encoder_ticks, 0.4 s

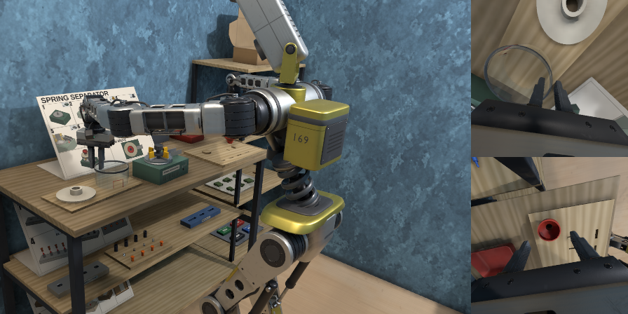R joints 86 44 -88 46 -92 88 -92, 565 -428 103, 0 0 -100, -100 -7 0, 79. L joints 80 31 -83 53 82 -86 142, 587 270 66, 0 0 -100, 86 51 0, 20. Torso joints 384. Base. Camera -536 1004 573, 56 -76 -33, -79 -61 8
3028,2551,1051,2568,1005,3048,996,79,2961,2399,1102,2648,2984,1065,3668,20,384,0,0,2048

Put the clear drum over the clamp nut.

3027,2551,1051,2568,1005,3048,996,79,2948,2394,1103,2637,2979,1079,3662,20,384,0,0,2048
